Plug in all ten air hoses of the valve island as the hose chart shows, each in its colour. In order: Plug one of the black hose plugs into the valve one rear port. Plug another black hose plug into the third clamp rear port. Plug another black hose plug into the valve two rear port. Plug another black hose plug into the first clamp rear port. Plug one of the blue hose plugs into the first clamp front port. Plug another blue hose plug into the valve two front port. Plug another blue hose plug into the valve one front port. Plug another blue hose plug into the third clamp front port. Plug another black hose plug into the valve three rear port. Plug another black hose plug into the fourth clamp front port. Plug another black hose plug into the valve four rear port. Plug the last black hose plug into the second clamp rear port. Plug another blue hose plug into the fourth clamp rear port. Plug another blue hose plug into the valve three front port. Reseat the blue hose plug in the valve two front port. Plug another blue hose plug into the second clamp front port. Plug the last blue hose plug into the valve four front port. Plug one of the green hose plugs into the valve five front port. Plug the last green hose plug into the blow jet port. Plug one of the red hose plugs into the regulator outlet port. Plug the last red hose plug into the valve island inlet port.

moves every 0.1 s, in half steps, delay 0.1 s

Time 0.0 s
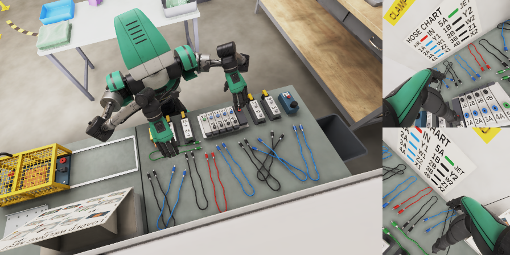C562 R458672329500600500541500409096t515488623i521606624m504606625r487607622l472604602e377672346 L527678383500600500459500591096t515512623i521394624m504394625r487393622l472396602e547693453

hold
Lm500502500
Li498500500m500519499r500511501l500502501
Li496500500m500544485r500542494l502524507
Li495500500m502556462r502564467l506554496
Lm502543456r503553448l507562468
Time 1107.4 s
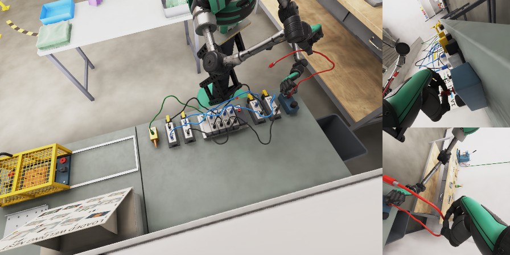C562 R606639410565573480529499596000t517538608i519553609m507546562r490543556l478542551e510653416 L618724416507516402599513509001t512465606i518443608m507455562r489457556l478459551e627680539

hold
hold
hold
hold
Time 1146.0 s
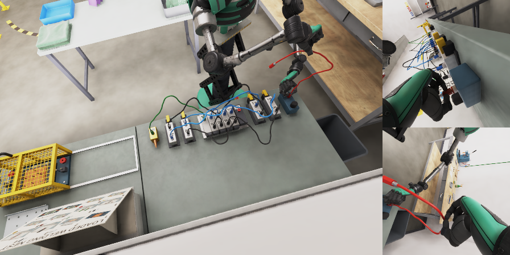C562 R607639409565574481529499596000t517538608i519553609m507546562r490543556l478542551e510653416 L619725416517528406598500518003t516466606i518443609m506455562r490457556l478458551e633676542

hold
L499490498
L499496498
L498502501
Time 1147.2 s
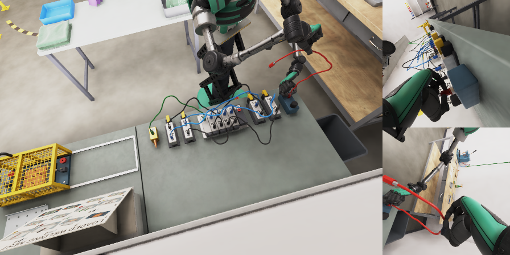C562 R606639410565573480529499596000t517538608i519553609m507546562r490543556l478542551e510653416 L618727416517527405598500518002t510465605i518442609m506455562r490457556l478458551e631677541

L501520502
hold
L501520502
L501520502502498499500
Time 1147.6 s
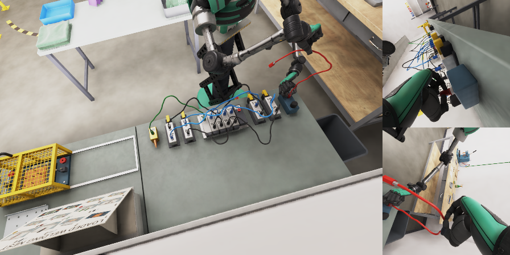C562 R606639410565573480529500596000t517538608i519553609m507546562r490543556l478542551e510653416 L618727416517527405598501517001t509464605i518442609m506455562r490457556l478458551e631677540

hold
L502520503t507487493i504518487
hold
hold
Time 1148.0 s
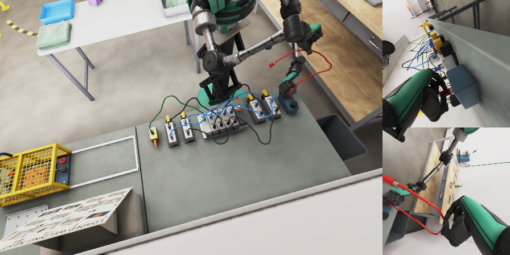C562 R606639410565573480529500596000t517538608i519553609m507546562r490543556l478542551e510653416 L618727416517527405598501518001t509464605i518442609m506455562r490457556l478458551e631678541

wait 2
L503520505
hold
L505520504
L506520505
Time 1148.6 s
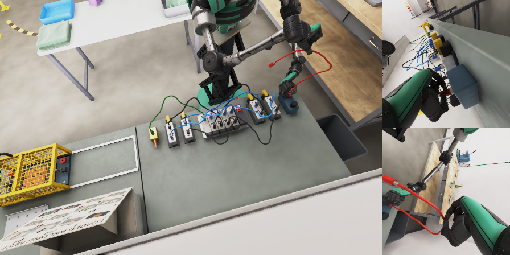C562 R606639410565573480530499596000t517538608i519553609m507546562r490543556l478542551e510653416 L618727416517527405598501518001t509464605i518442609m506455562r490457556l478458551e631678541

Lt509487493
L506522505
hold
Lt510486492i504517488
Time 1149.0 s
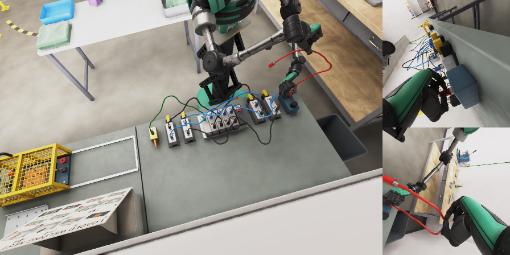C562 R606639410565573480530499596000t517538608i519553609m507546562r490543556l478542551e510653416 L618727416517527405598501518001t509464605i518442609m506455562r490457556l478458551e631678541

L506520505
hold
hold
L503522505
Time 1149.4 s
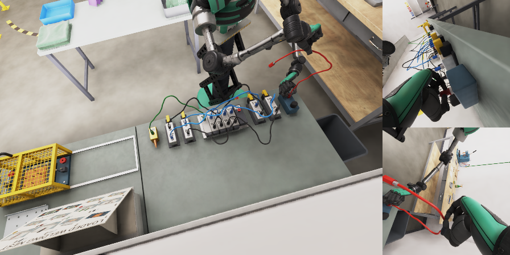C562 R606639410565573480529499596000t517538608i519553609m507546562r490543556l478542551e510653416 L619727416517527405598501518002t512465605i518442609m506455562r490457556l478458551e631678541

hold
hold
hold
L505524504
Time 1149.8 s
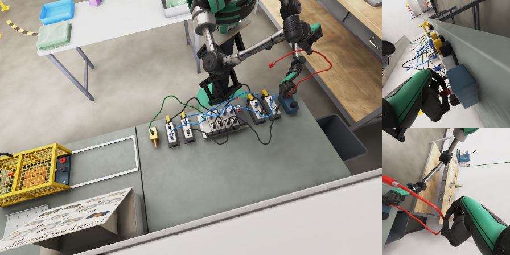C562 R606639410565573480529500596000t517538608i519553609m507546562r490543556l478542551e510653416 L619727416517527405598501518002t512465605i518442609m506455562r490457556l478458551e631678541

L506524505
hold
L506524505
L506526505
hold
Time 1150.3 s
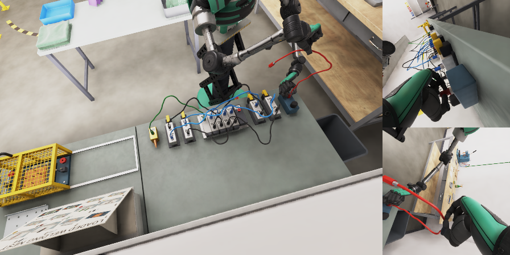C562 R606639410565573480529499596000t517538608i519553609m507546562r490543556l478542551e510653416 L619727416517526405598501518002t512465605i518442609m506455562r490457556l478458551e631678541

hold
hold
hold
L506518505
L506514505
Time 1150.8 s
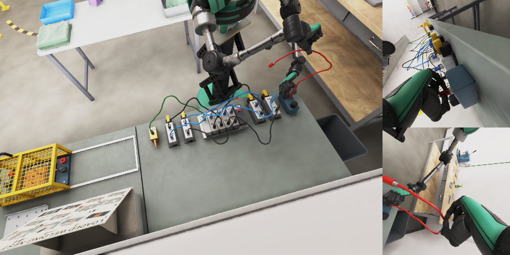C562 R606639410565573480529500596000t517538608i519553609m507546562r490543556l478542551e510653416 L619728416517527405598501518002t512465605i518442609m506455562r490457556l478458551e631678541

L506508505
L506504505
L505502504
L505500504
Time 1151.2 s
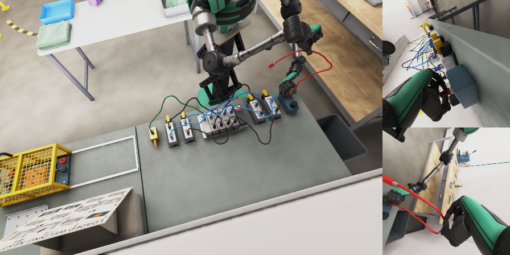C562 R606639409565573480530499596000t517538608i519553609m507546562r490543556l478542551e510653416 L619727416517527405598500518002t514465605i518442609m506455562r490457556l478458551e631677541

L505500504
hold
hold
hold
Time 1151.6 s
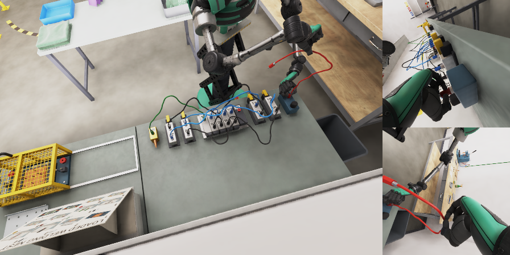C562 R606639409565573480529499596000t517538608i519553609m507546562r490543556l478542551e510653416 L619727416517528405598500518002t515465606i518442609m506455562r490457556l478458551e632677542

Lt502492496i502509495
Lt499500500i500501500
Lt500501500i500499500
Lt500502500i500498500
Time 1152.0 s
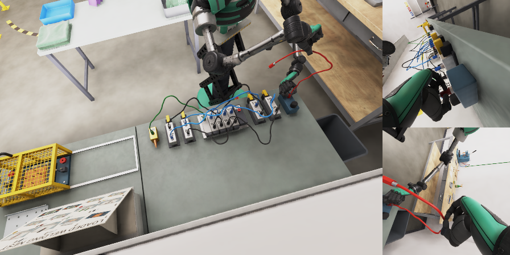C562 R606639410565573480529499596000t517538608i519553609m507546562r490543556l478542551e510653416 L619727416517527405598500518003t515465606i518441610m506455562r490457556l478458551e632677542

Lt500503500i500498499
Lt500504500i500498499
Lt501507500i499492498m500501504r500501504l500501503
Lt502504501m500502507
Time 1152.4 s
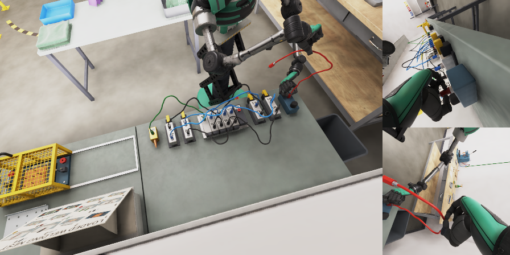C562 R606639410565573480529499596000t517538608i519553609m507546562r490543556l478542551e510653416 L620727417518528406598500518008t515469606i518438609m506455562r490457556l478458551e632677542

Li499495499m500502508r500502507l501502506
Li500500499m500501507l500501503
Lt501500500i500502500m500500505r500500503l500500503
Lr500500502l500500502
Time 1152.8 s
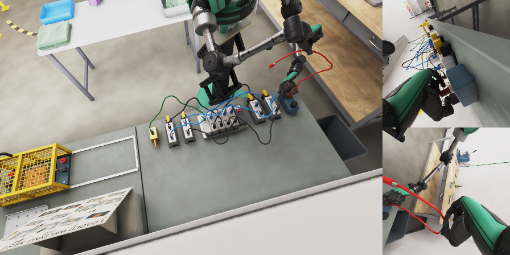C562 R606639410565573480529499596000t517538608i519553609m507546562r490543556l478542551e510653416 L620727417518528406598500518013t517473607i517432608m506457571r490459563l478460556e632677542

L500498500m500499502r500500502
Lr500501503l501501503
hold
Ll500500501
hold
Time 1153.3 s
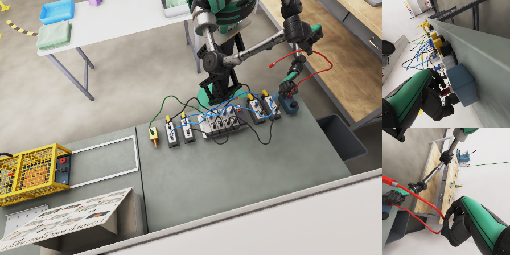C562 R606639410565573480529499596000t517538608i519553609m507546562r490543556l478542551e510653416 L620727417518528406598500518013t517473606i517433608m506456574r490460566l478460559e632677542

hold
L497496509
L495494521
L495494528
L494494526
L495490525
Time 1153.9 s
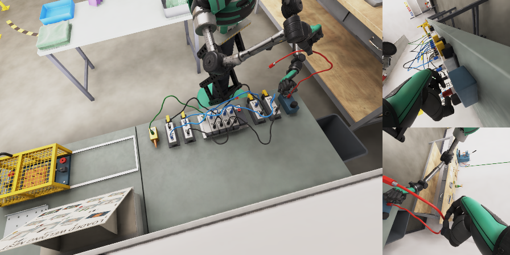C562 R606639410565573480529499596000t517538608i519553609m507546562r490543556l478542551e510653416 L619726421518528406598500518013t517473606i517433608m506456574r490460566l478460559e633676547

L494490523
L497490524
L496490522
L497490514
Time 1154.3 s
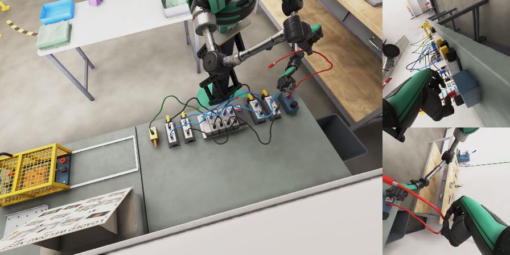C562 R606639410565573480529499596000t517538608i519553609m507546562r490543556l478542551e510653416 L618724425518528406598500518013t517473606i517433608m506456574r490460566l478460559e635675552

hold
hold
L500500500
hold
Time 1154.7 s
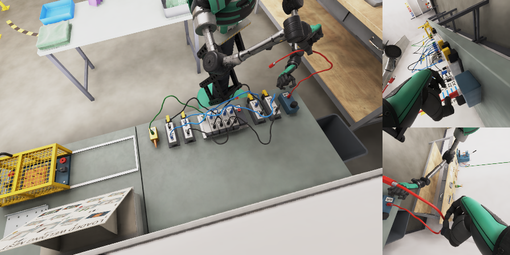C562 R606639410565573480529499596000t517538608i519553609m507546562r490543556l478542551e510653416 L618724427518528406598500518013t517473606i517433608m506456574r490460566l478460559e635675553

hold
L487498499
L473496499500498500500
L456496496500496500500
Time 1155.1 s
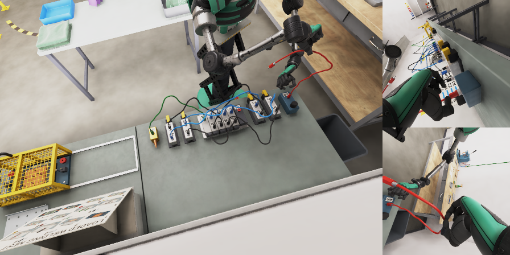C562 R606639410565574480529499596000t517538608i519553609m507546562r490543556l478542551e510653416 L616723427518528406598500518013t517473606i517433608m506456574r490460566l478460559e635675553

L448496495500494500500
L441496492500494500500
L441494492500492500500
L443494491500492500500
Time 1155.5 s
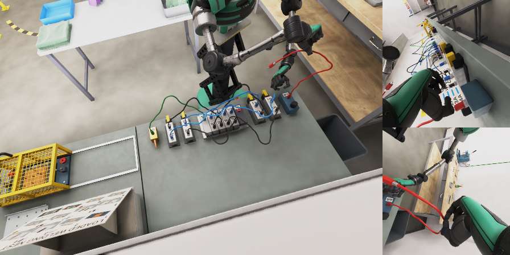C562 R606639410565573480529499596000t517538608i519553609m507546562r490543556l478542551e510653416 L606723425522528406597500522013t517473606i517433608m506456574r490460566l478460559e633678552

L442496489500492500500
L443498488500490500500
L444498486500488500500
L452500480500486500500
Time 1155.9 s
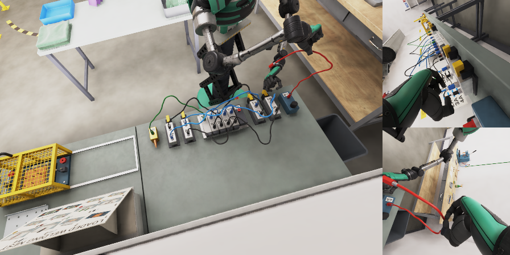C562 R606639410565574480529499596000t517538608i519553609m507546562r490543556l478542551e510653416 L595722423528528408596500529013t517473606i517433608m506456574r490460566l478460559e629681549

L465504473500486500500
L487510470500490500500
L504512468
L512510475
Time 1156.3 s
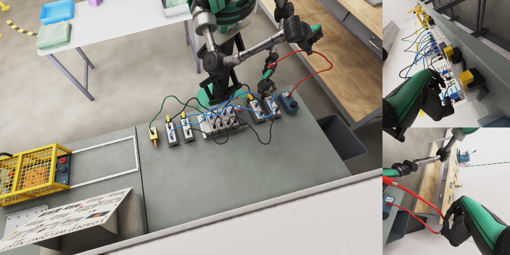C562 R606639410565573480529499596000t517538608i519553609m507546562r490543556l478542551e510653416 L590723418535528411593500536013t517473606i517433608m506456574r490460566l478460559e623685544

L509506482
L504504492
hold
hold
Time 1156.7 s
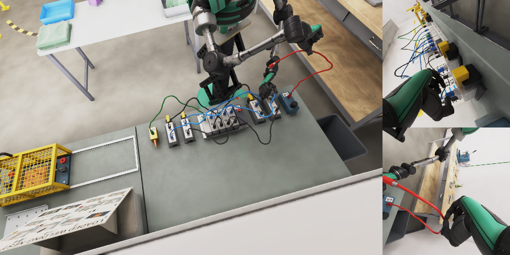C562 R606639410565574480529499596000t517538608i519553609m507546562r490543556l478542551e510653416 L592725414535528411593500536013t517473606i517433608m506456574r490460566l478460559e622685542

hold
L502500499500498500500
L504502495500496500500
L505506494500496500500
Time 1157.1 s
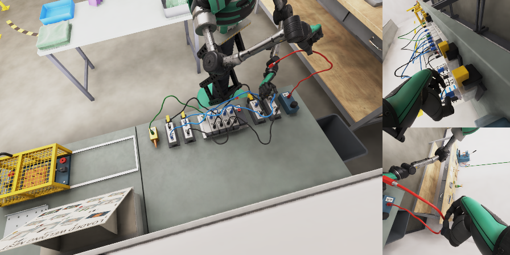C562 R606639410565573480529499596000t517538608i519553609m507546562r490543556l478542551e510653416 L592725414536528411593500537013t517473606i517433608m506456574r490460566l478460559e622686542

L506506491500496500500
L506504491500496500500
L505500489
L505500489500498500500
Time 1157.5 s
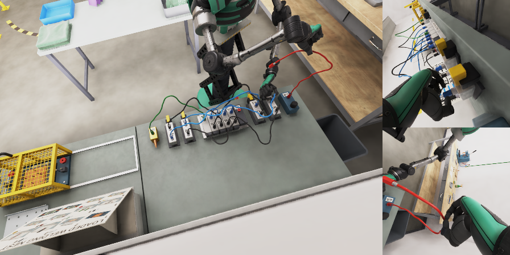C562 R606639410565573480529499596000t517538608i519553609m507546562r490543556l478542551e510653416 L593726412538528412592500540013t517473606i517433608m506456574r490460566l478460559e620687541

L505500489
L505500489
L506500491
hold
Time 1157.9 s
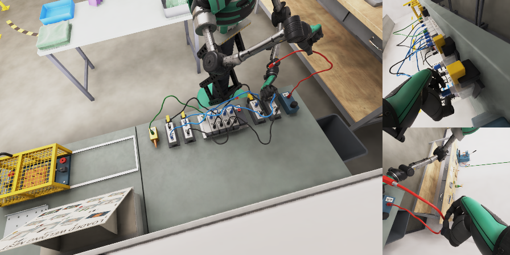C562 R606639410565573480529499596000t517538608i519553609m507546562r490543556l478542551e510653416 L594726410539528412592500540013t517473606i517433608m506456574r490460566l478460559e619686539

hold
hold
Lt500495500i501505500
hold
Li501505500
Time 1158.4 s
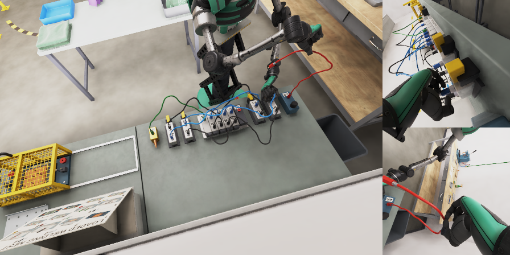C562 R606639410565573480529499596000t517538608i519553609m507546562r490543556l478542551e510653416 L594726410539528412592500540010t517471606i518435608m506456574r490460566l478460559e619686539

Li500505500
Lt500499500i500501500
Lt500499500
L500500500t500498500
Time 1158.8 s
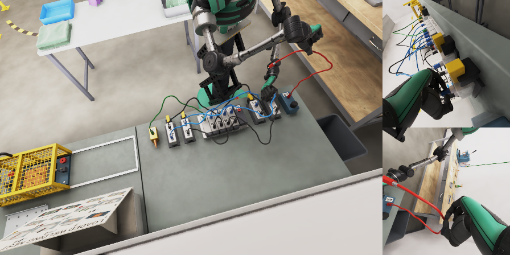C562 R606639410565573480529499596000t517538608i519553609m507546562r490543556l478542551e510653416 L594726410539528412592500540005t517467606i518438608m506456574r490460566l478460559e619686539

Lt500497500
Lt500497500
Lt500497500
Lt500500499i500503499
Lt501499498i501505498m500500499r500500498l501500499
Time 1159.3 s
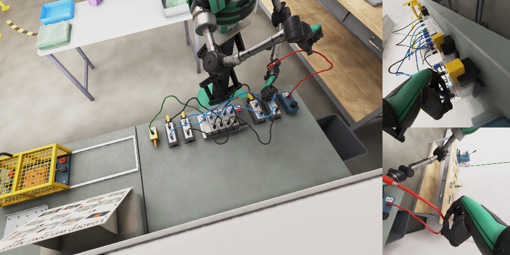C562 R606639410565573480529499596000t517538608i519553609m507546562r490543556l478542551e510653416 L594726410539528412592500540003t517465606i518439608m506456574r490460566l478460559e619686539

Lm500500497r500500497l501500498
Lt501497498
Lt500496498i500504498m500500497r500500497l500500498
Lt500495498i500505498m500500497r500500497l500500498
Lt501494498m500500497l500500498
Lt501494497i501506497m500500497r500500497l500500498
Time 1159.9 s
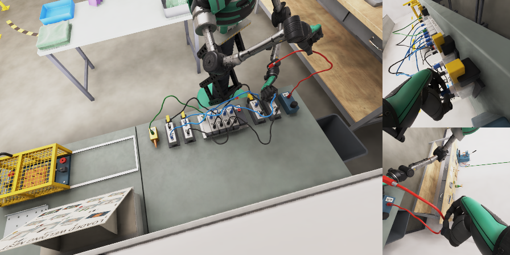C562 R606639410565573480529499596000t517538608i519553609m507546562r490543556l478542551e510653416 L594726410539528412592500540003t517465606i518440608m506456570r490460562l479460556e619686539

Lt501493496i501507497m500500497l500499498
Lt501492496m500500497r500499498l500499498
Li502508497m500500497r500499498l500499498
Lt501491495i502508496l500499498
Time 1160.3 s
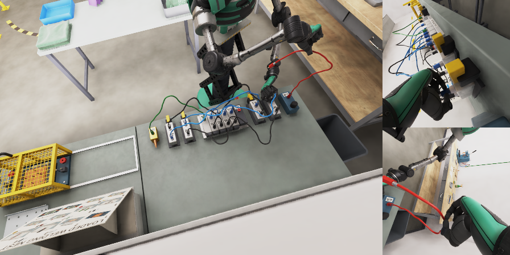C562 R606639410565573480529499596000t517538608i519553609m507546562r490543556l478542551e510653416 L594726410539528412592500540002t518465606i518440608m506456566r490459559l479459554e619686539

Lm500499498r499499498
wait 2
L500502500i501508496m500500499r500499499l500500499
L500508500
L500512500t501490495i501509496r500499499
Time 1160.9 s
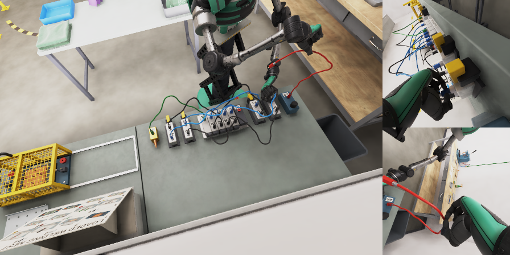C562 R606639410565573480529499596000t517538608i519553609m507546562r490543556l478542551e510653416 L594726410539528412592500540003t518465606i519440608m506455563r490458557l478458552e619687539

L500516500t502488494i502510495r500499499
L501516502t503486492i502512494
L501518502t504485492i502513493
L501518502t505485491i501514492
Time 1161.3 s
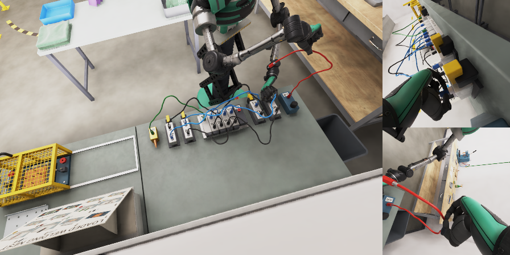C562 R606639410565573480529499596000t517538608i519553609m507546562r490543556l478542551e510653416 L594727410538527412592500540002t515465606i520441608m506455563r490457556l478459551e617688539

L501516502
L501520502t505484490
Li499515490
L502526503
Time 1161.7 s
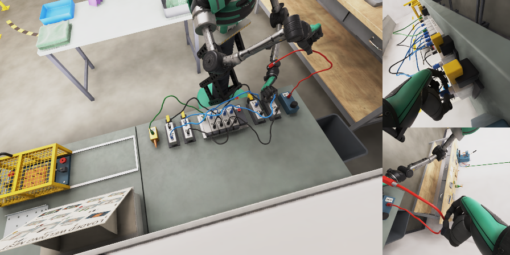C562 R606639410565573480529500596000t517538608i519553609m507546562r490543556l478542551e510653416 L594727409538527411592501540002t517465606i523441608m506455563r490457556l478459551e617688539

hold
hold
hold
hold
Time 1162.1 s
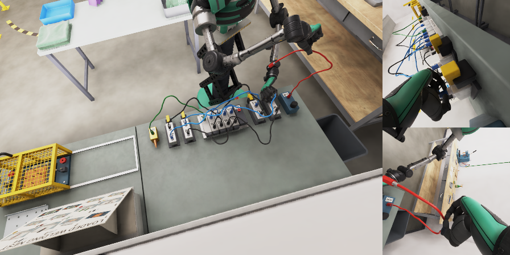C562 R606639410565573480529500596000t517538608i519553609m507546562r490543556l478542551e510653416 L594728409538527412592501540002t514465606i518441607m506455563r490457556l478459551e616688539

L501512502
L501508502
L501502502
L501498502
